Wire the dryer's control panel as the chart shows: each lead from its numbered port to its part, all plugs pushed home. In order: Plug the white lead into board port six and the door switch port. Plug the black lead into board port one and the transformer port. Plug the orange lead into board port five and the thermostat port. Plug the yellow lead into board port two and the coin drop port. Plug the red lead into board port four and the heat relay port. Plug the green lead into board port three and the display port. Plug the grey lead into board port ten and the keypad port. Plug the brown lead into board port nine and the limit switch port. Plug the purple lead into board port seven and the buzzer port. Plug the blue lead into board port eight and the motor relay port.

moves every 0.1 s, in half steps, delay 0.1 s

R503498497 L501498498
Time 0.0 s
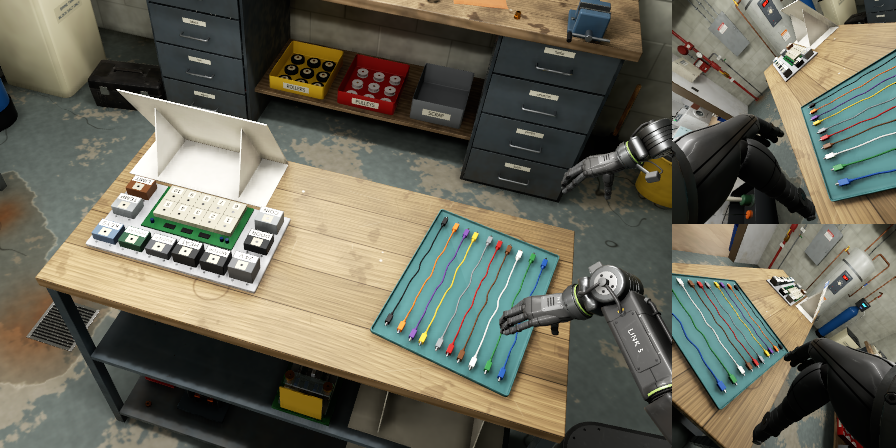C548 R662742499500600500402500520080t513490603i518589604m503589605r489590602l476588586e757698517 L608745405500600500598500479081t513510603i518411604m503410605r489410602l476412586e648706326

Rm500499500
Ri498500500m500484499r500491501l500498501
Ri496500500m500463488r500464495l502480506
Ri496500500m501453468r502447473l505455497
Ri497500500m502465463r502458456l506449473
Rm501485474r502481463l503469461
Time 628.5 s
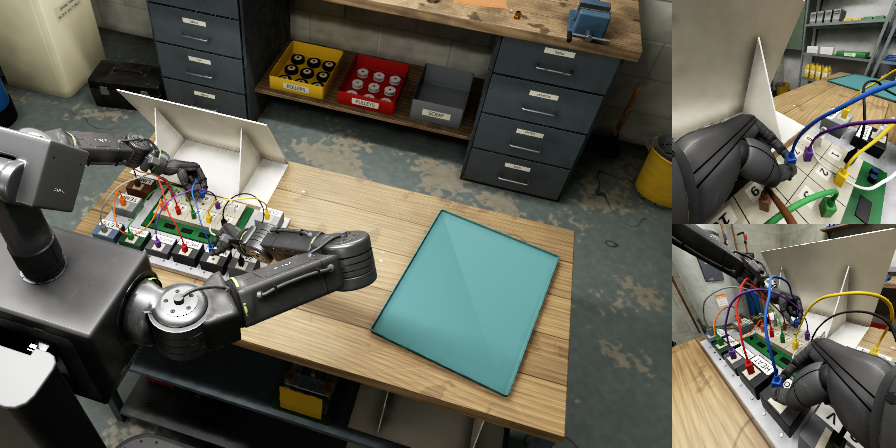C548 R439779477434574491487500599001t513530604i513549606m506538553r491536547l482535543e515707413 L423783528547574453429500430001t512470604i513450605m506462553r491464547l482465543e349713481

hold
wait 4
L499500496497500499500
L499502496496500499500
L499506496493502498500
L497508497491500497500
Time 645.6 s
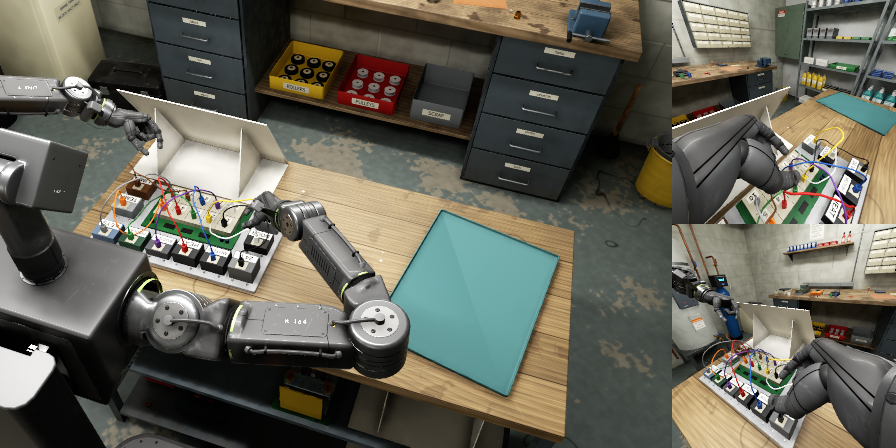C548 R466731459430571507509499600013t512521604i513558606m505537562r492533556l482533550e526696366 L402733516547574452429499430013t512479604i512442605m506464562r491466555l482467550e318674471

R538484482 L472472496
R524492488498506501500 L481482500
R513496494
R505498496500502500500
hold
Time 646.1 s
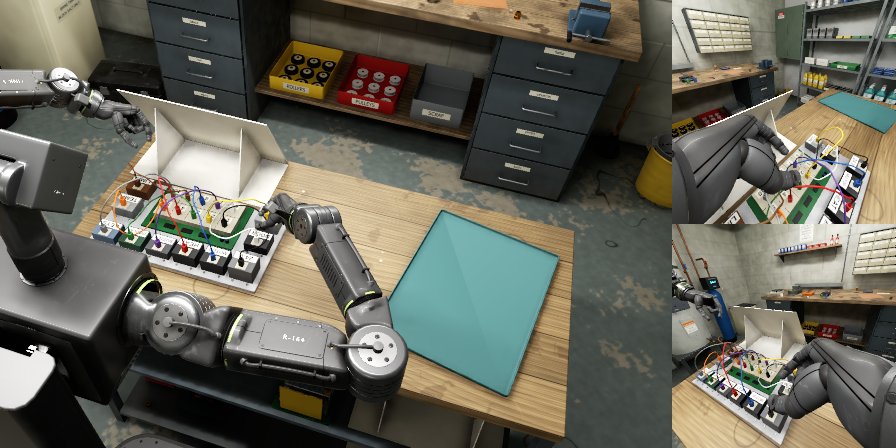C548 R472728457430571510513499599013t512521604i513558606m505537562r492533556l482533550e525701358 L397728515546576454429500430013t512479604i512442605m506464562r491466555l482467550e314670467

L497498497
R497498499
hold
hold
hold
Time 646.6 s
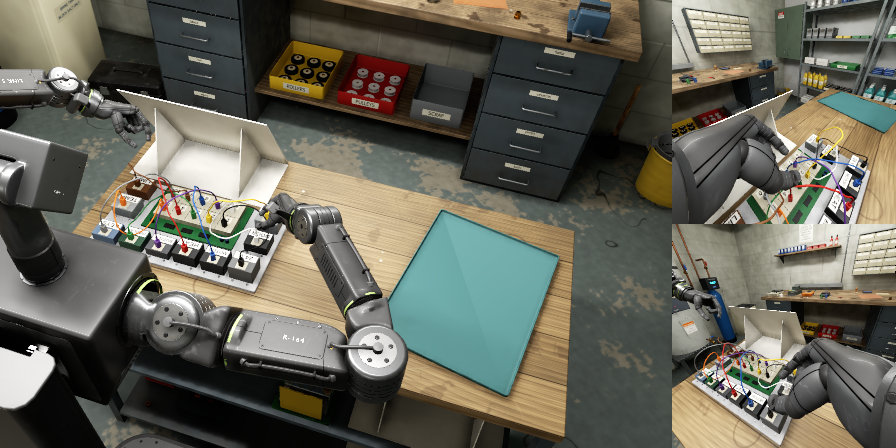C548 R472728457430571510513499599013t512521604i513558606m505537562r492533556l482533550e525701358 L397728515545576454429500430013t512479604i512442605m506464562r491466555l482467550e314670467

hold
hold
hold
hold
hold
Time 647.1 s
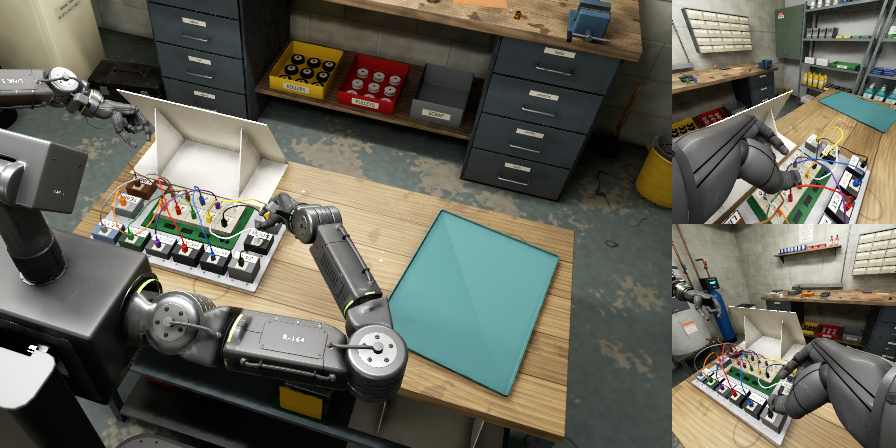C548 R472728457430571510513499599013t512521604i513558606m505537562r492533556l482533550e525701358 L397728515545576454429500430013t512479604i512442605m506464562r491466555l482467550e314670467

done
